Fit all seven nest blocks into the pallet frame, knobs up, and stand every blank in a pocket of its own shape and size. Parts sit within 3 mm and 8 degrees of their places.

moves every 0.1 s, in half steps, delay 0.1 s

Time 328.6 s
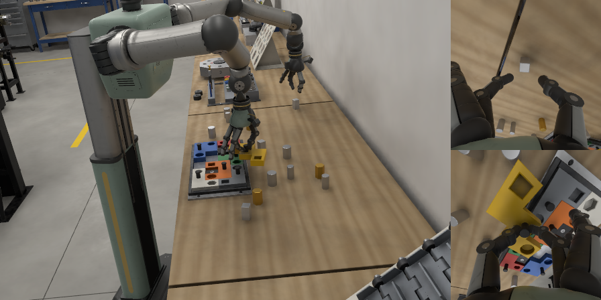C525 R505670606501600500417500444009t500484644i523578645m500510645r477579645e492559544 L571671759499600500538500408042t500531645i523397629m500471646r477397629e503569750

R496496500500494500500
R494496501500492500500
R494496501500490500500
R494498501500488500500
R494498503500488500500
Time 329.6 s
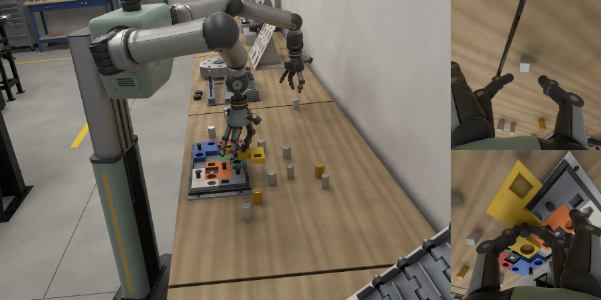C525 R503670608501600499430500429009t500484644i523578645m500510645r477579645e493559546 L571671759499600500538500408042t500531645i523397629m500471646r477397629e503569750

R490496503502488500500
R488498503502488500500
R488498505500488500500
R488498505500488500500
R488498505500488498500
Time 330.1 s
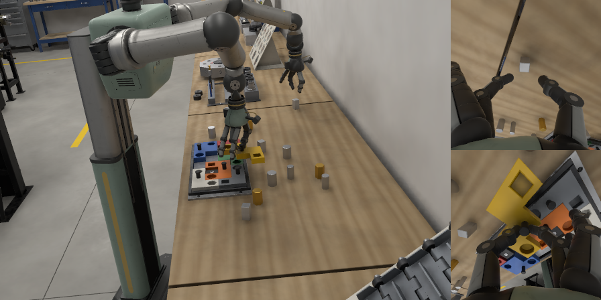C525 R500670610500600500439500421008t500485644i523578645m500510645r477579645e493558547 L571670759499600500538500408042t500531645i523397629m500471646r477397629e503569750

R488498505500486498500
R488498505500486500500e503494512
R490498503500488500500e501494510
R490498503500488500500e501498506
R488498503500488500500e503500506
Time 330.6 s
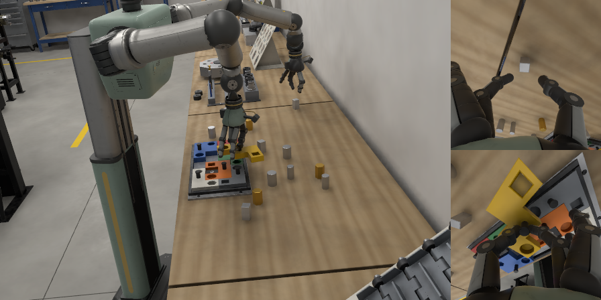C525 R498670611501600499449500414008t500485644i523578645m500510645r477579645e494558550 L571671759499600500538500408042t500531645i523397629m500471646r477397629e502569750

R488496505502488500500e503498506
R486498503502488500500e501498506
R488498501500488500500
R490496503500488500500m500468480r500499500
R490496505500488498500
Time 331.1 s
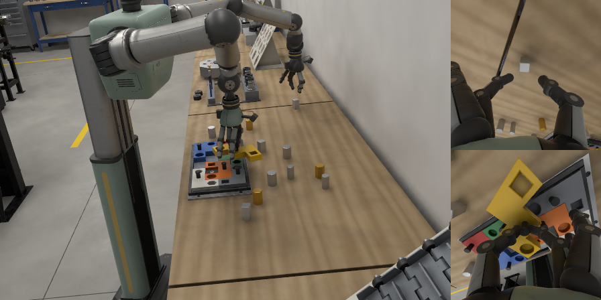C525 R496670612500600500459500409008t500485644i523578645m500510645r477579645e494557551 L571670759499600500538500408042t500531645i523397629m500471646r477397629e502569750

R490498505500488498500
R490498503500488500500
R490496503500488500500
R490496503502488500500
R490496505502488500500
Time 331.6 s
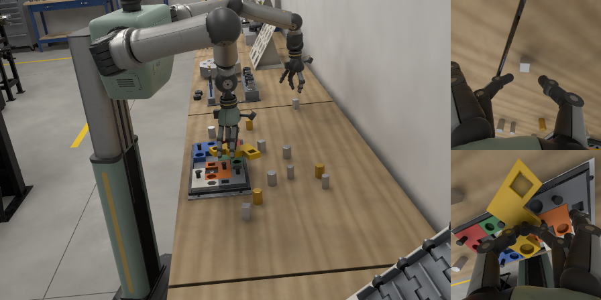C525 R494670614501600500470500405008t500485644i523578645m500510645r477578645e494556553 L571671759499600500538500408042t500531645i523397629m500471646r477397629e502569750

R488498505500488500500
R488496505500488500500
R488496503500488500500
R490498503500488500500
R490498503500488498500
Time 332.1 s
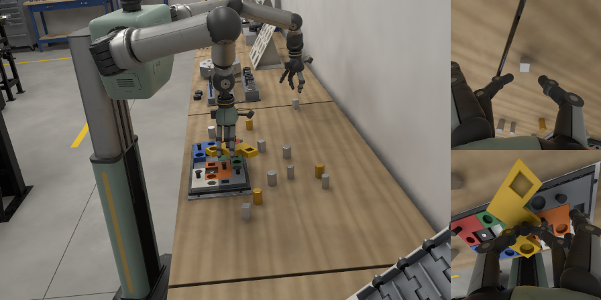C525 R491670615500600499481499402008t500485644i523578645m500510645r477578645e495556555 L571671759499600500538500408042t500531645i523397629m500471646r477397629e502569750

R490498503502488498500
R490498503502488500500
R490498503500488500500
R492498503500488500500
R494496503500488500500
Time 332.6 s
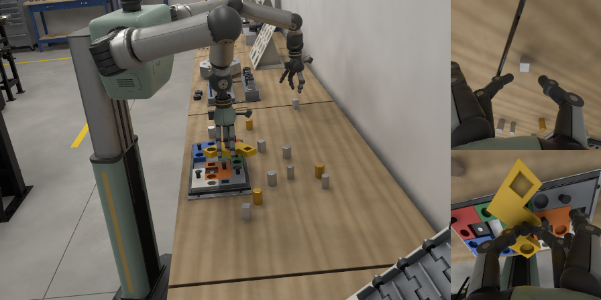C525 R490670616501600500492500400008t500485644i523578645m500510645r477578645e495556556 L571670759499600500538500408042t500531645i523397629m500471646r477397629e502569750

R494496503500488500500
R494496501500490500500
R496498498500494500500
R496498498500496500500
hold
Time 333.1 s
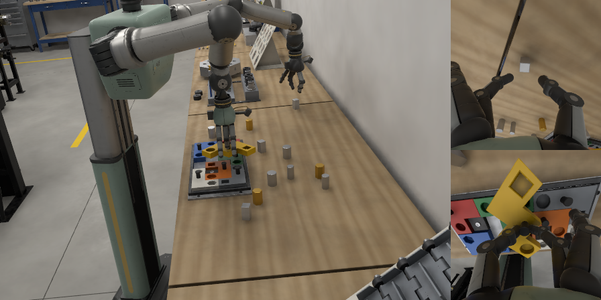C525 R489670617501600499500499400008t500485644i523578645m500510645r477578645e496556557 L571671759499600500538500408042t500531645i523397629m500471646r477397629e502569750

hold
hold
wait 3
R496498500
hold
R498498498
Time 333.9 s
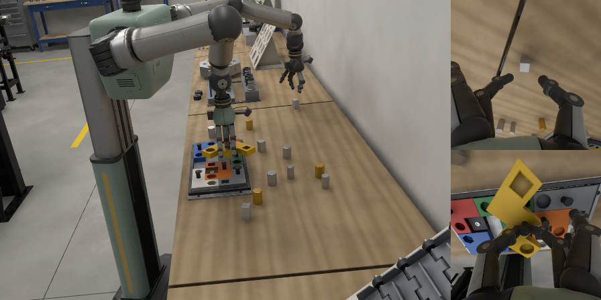C525 R489671617501600499500499400008t500485644i523578645m500510645r477578645e496556557 L571670759499600500538500408042t500531645i523397629m500471646r477397629e502569750

hold
hold
R496498498
R494498501
R490496501
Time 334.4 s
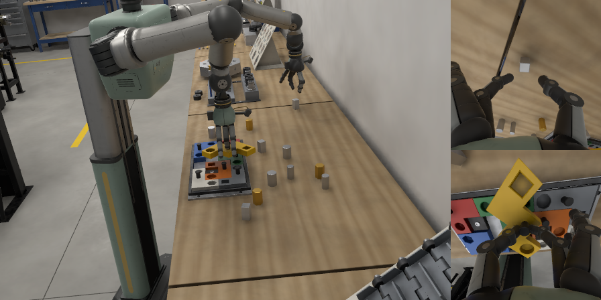C525 R489671617501600499500499400008t500485644i523578645m500510645r477578645e496556557 L571671759499600500538500408042t500531645i523397629m500471646r477397629e502569750

R488496503502498498500
R486496505
R482498506
R478496506
R475496508
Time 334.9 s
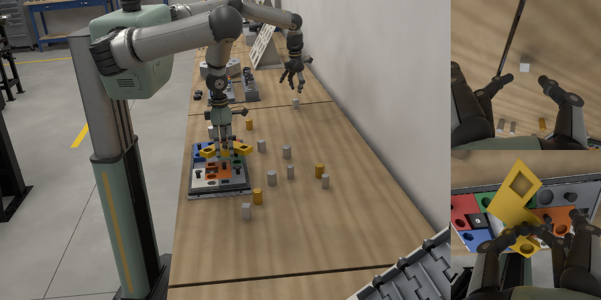C525 R485671618501600500501500400008t500485644i523578645m500510645r477578645e496556559 L571670759499600500538500408042t500531645i523397629m500471646r477397629e502569750

R475496510
R473498510
R473496510502500498500
R475496508
R475496508e502498520
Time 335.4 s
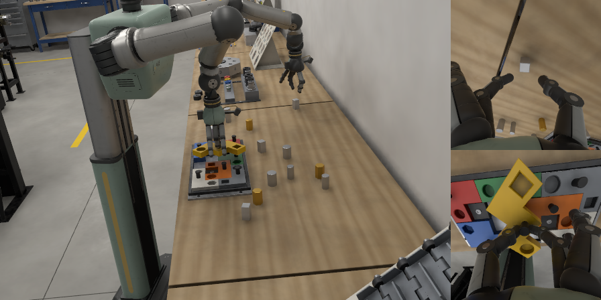C525 R479670622502600500501500400008t500485644i523578645m500510645r477578645e497557563 L571671759499600500538500408042t500531645i523397629m500471646r477397629e502569750

R473498508e502498522
R475498508
R475498508
R473496508
R473496508
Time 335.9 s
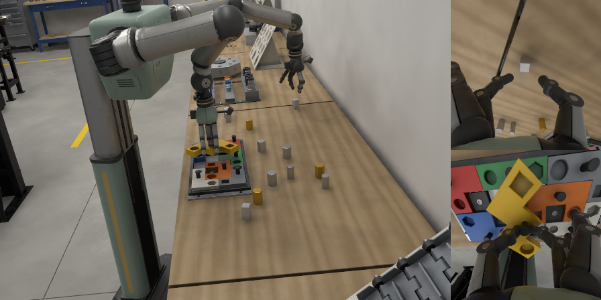C525 R473670624502600500501500400008t500485644i523578645m500510645r477578645e498558569 L571671759499600500538500408042t500531645i523397629m500471646r477397629e502569750

R475496508502500498500
R475498508
R479504508
R483512508
R490518503
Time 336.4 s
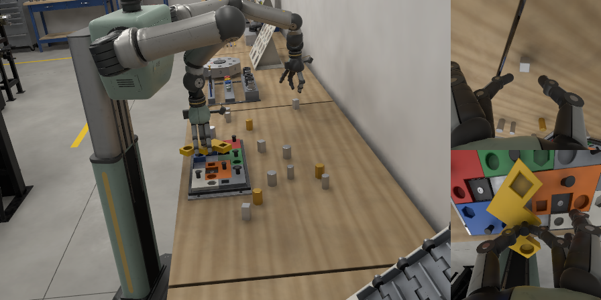C525 R467671627503600501501501400008t500485644i523578645m500510645r477578645e499560575 L571670759499600500538500408042t500531645i523397629m500471646r477397629e502569750

R496522500
R498520498
R498514498
R496510498
R496510498
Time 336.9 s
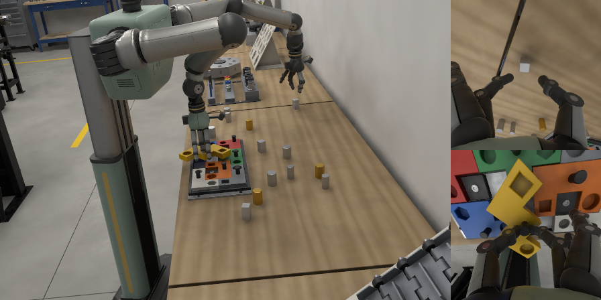C525 R466677627503600501501501400008t500485644i523578645m500510645r477578645e499565576 L571671759499600500538500408042t500531645i523397629m500471646r477397629e502569750

R496506498
R496502500
hold
hold
hold
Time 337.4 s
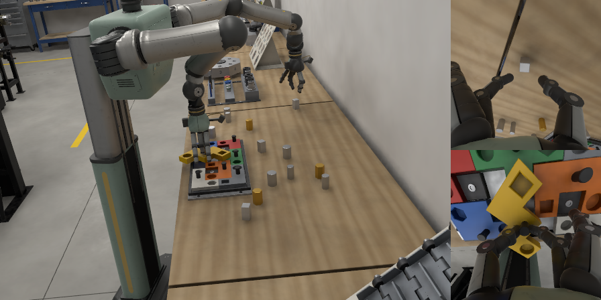C525 R466679627503600501501501400008t500485644i523578645m500510645r477578645e499566576 L571671759499600500538500408042t500531645i523397629m500471646r477397629e502569750

hold
R498496498
R498496498500498500500
R498496498500496500500
R498498498500496500500
R500498498500494500500
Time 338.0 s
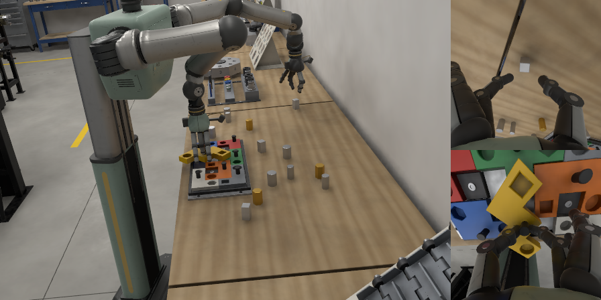C525 R466679627503600501503501400008t500485644i523578645m500510645r477578645e499566576 L571671759499600500538500408042t500531645i523397629m500471646r477397629e502569750

R500498498500494500500
R498496498500494498500
R498496498500494498500
R498498500502494500500
R498498498502494500500
